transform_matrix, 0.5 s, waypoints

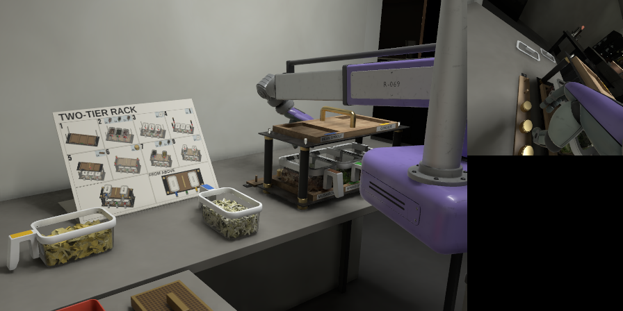R 791 63 900, -8 -5 -100, -16 -99 6, 39, tips 15 20 122, 24 74 123, 6 75 123, -9 31 78, -19 32 70. Base. Camera -608 609 1274, 94 -20 -27, -21 -98 0
matrix: 0.984 -0.161 -0.075 0.791 -0.165 -0.985 -0.047 0.063 -0.067 0.058 -0.996 0.900; gripper: 0.039; thumb: 0.015 0.020 0.122; index: 0.024 0.074 0.123; middle: 0.006 0.075 0.123; ring: -0.009 0.031 0.078; little: -0.019 0.032 0.070
base: 0.000 0.000 0.000

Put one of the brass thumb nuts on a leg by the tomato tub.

matrix: 0.970 -0.243 0.001 0.785 -0.243 -0.970 -0.008 0.060 0.003 0.008 -1.000 0.847; middle: 0.006 0.074 0.123; ring: -0.009 0.031 0.077; little: -0.018 0.033 0.069
